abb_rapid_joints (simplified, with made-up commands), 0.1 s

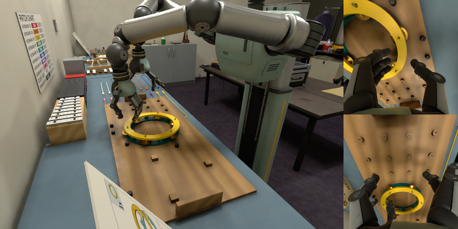R joints 122 35 -121 110 -71 20 -14, 506 -193 938, 0 0 -100, -100 9 0, 100, tips 0 -60 145, 23 100 131, 0 58 147, -23 103 129. L joints 106 -13 -125 50 -73 39 -61, 613 -37 894, -6 3 -100, 83 -55 -7, 44, tips 0 32 145, 23 -30 147, 0 -30 147, -23 -30 147. Torso joints 661. Base. Camera 769 685 1239, -39 -81 -43, -90 44 0
T_ROB_R: MoveAbsJ [122.2,35.2,-120.9,110.1,-70.5,20.3,-13.6], v10, fine, tool0;
T_ROB_R: g_MoveTo 99.8;
T_ROB_R: Set_thumb [0.0,-59.6,145.1];
T_ROB_R: Set_index [23.0,100.4,131.2];
T_ROB_R: Set_middle [0.0,57.9,146.7];
T_ROB_R: Set_ring [-23.0,102.8,128.9];
T_ROB_L: MoveAbsJ [106.2,-12.6,-124.6,50.1,-73.1,38.5,-61.4], v10, fine, tool0;
T_ROB_L: g_MoveTo 44.1;
T_ROB_L: Set_thumb [0.0,31.9,145.1];
T_ROB_L: Set_index [23.0,-29.8,146.9];
T_ROB_L: Set_middle [0.0,-29.9,146.7];
T_ROB_L: Set_ring [-23.0,-29.8,146.8];
Set_torso [661.2];
Set_base [0.0,0.0,0.0];

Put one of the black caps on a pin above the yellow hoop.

T_ROB_R: g_MoveTo 100.6;
T_ROB_R: Set_thumb [0.0,-60.0,145.1];
T_ROB_R: Set_index [23.0,103.4,128.2];
T_ROB_R: Set_middle [0.0,58.3,146.7];
T_ROB_R: Set_ring [-23.0,102.7,129.0];
T_ROB_L: MoveAbsJ [106.7,-12.6,-124.7,50.0,-73.5,39.1,-61.7], v60, fine, tool0;
T_ROB_L: g_MoveTo 43.9;
T_ROB_L: Set_thumb [0.0,32.0,145.3];
T_ROB_L: Set_index [23.0,-30.2,146.4];
T_ROB_L: Set_middle [0.0,-29.5,146.6];
T_ROB_L: Set_ring [-23.0,-29.5,146.7];
